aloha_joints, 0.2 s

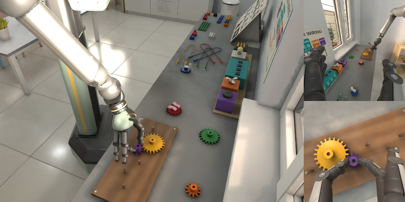R joints 55 103 -118 118 -3 -34 -153, 276 -587 45, 38 -32 -87, -60 -80 3, 16, tips 0 -19 145, 23 84 143, 0 14 146, -23 82 144. L joints 24 46 -6 110 -68 36 132, 482 120 412, 3 -100 -7, -99 -2 -12, 126, tips 0 76 145, 23 -74 147, 0 -74 147, -23 -74 147. Torso joints 756. Camera 349 -1119 714, -3 76 -65, 100 4 0
[0.416, 0.801, -0.110, 1.924, -1.181, 0.636, 2.306, 1.00, 0.000, 0.076, 0.145, 0.023, -0.074, 0.147, 0.000, -0.074, 0.147, -0.023, -0.074, 0.147, 0.960, 1.805, -2.057, 2.053, -0.044, -0.601, -2.674, 0.13, 0.000, -0.019, 0.145, 0.023, 0.084, 0.143, 0.000, 0.014, 0.146, -0.023, 0.082, 0.144, 0.756]

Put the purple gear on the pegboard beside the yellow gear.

[0.416, 0.801, -0.110, 1.924, -1.181, 0.636, 2.306, 1.00, 0.000, 0.076, 0.145, 0.023, -0.074, 0.147, 0.000, -0.074, 0.147, -0.023, -0.074, 0.147, 0.955, 1.792, -2.065, 2.041, -0.028, -0.600, -2.674, 0.01, 0.000, -0.007, 0.140, 0.023, 0.088, 0.139, 0.000, -0.005, 0.138, -0.023, 0.082, 0.144, 0.756]
